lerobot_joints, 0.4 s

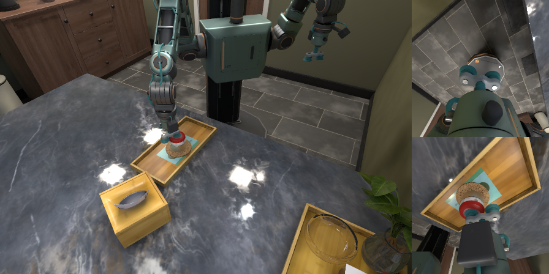R joints 144 10 -16 96 -2 -48 -36, 552 -400 75, 0 1 -100, 34 -94 -1, 0. L joints 168 14 32 109 40 -62 -7, 440 181 249, 0 0 -100, 0 -100 0, 40. Torso joints 402. Camera 1184 -402 646, -72 15 -68, 23 97 -2
{"right_j1.pos": 144.2, "right_j2.pos": 9.9, "right_j3.pos": -15.6, "right_j4.pos": 95.6, "right_j5.pos": -2.5, "right_j6.pos": -47.6, "right_j7.pos": -36.2, "right_grip.pos": 0, "left_j1.pos": 168.4, "left_j2.pos": 13.7, "left_j3.pos": 32.2, "left_j4.pos": 109.1, "left_j5.pos": 40.5, "left_j6.pos": -62.1, "left_j7.pos": -6.7, "left_grip.pos": 100, "t1.pos": 401.9}

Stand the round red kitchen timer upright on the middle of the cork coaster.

{"right_j1.pos": 144.2, "right_j2.pos": 9.4, "right_j3.pos": -15.6, "right_j4.pos": 96.4, "right_j5.pos": -2.2, "right_j6.pos": -46.3, "right_j7.pos": -36.1, "right_grip.pos": 100, "left_j1.pos": 168.4, "left_j2.pos": 13.7, "left_j3.pos": 32.2, "left_j4.pos": 109.1, "left_j5.pos": 40.5, "left_j6.pos": -62.1, "left_j7.pos": -6.7, "left_grip.pos": 100, "t1.pos": 401.8}
